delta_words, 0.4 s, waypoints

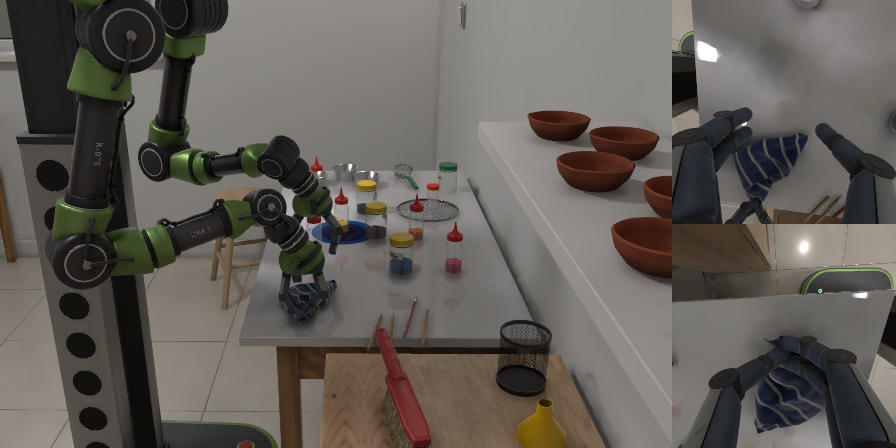R -74 696 1271, 0 100 1, -100 0 -1, 0, tips 0 -4 141, 12 5 144, -12 4 144. L -59 658 1490, 0 100 0, 99 0 11, 69, tips 0 44 146, 12 -43 147, -12 -43 147. Base. Camera 728, 0 37 93, 100 1 0

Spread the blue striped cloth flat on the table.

R down 8 away 8 tipnear 1t500513493i500489495m500489495 L right 0 open 1t500500500i500500500m500500500 B500500500
